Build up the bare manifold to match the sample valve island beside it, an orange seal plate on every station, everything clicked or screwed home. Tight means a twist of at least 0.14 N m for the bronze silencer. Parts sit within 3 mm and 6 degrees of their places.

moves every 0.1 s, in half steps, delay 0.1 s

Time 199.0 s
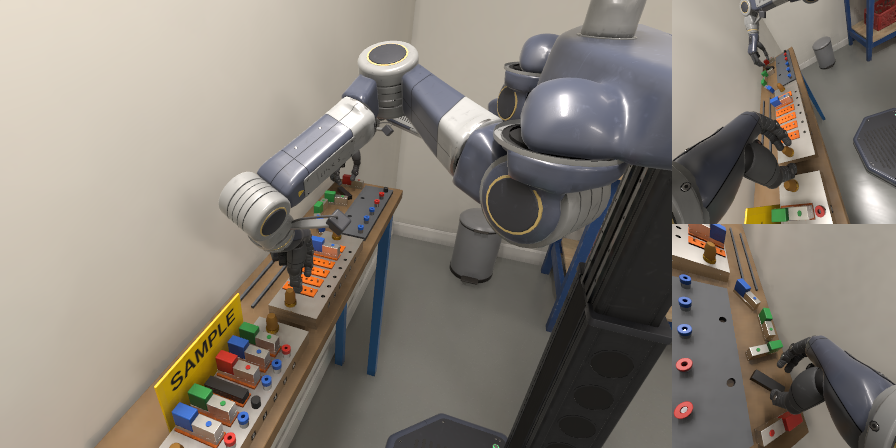C533 R513640532500600500411500455034t515522625i524571626m506571625r490540566l478539559e593603500 L489616378506600500492501400027t515474624i524433625m506433625r490460566l479461559e519537404

L480476396499480503500e435472434
L481478398499482503500e440488435
L481480398499482503500e443500436
L478480397498480504500e446502430
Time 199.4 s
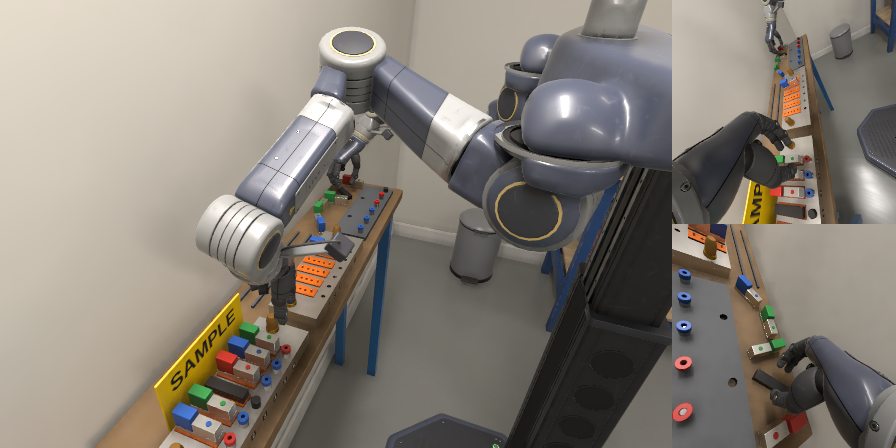C533 R513642532500600500411500455034t515522625i524571626m506571625r490540566l478539559e594604500 L483611352503600501508501400027t515474624i524433625m506433625r490460566l479461559e505533389

L480480396498480504500e453488421
L481480407499484503500e464476421
L486482423499486503500e475482436
L492486445499490503500e483494459
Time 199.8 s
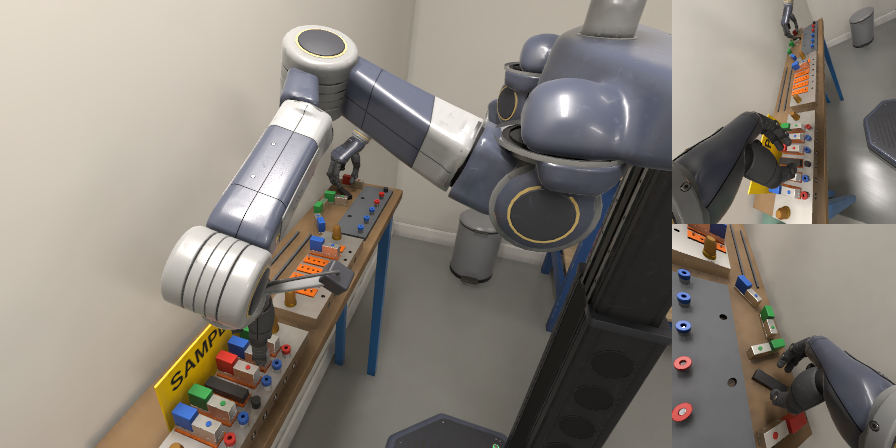C533 R513642532500600500411500455034t515522625i524571626m506571625r490540566l478539559e594604500 L479607334501600501520501402027t515474624i524433625m506433625r490460566l479461559e497530372

L496492468498494501500e492500477
L498496485
hold
hold
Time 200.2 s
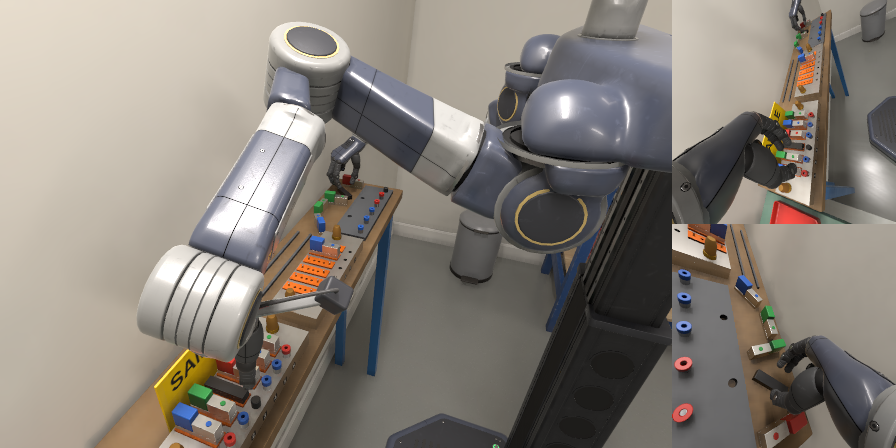C533 R513642532500600500411500455034t515522625i524571626m506571625r490540566l478539559e594604500 L478606328500600500524500403027t515474624i524433625m506433625r490460566l479461559e495530369

hold
hold
R502498499
R503508501e496490498
R501524502
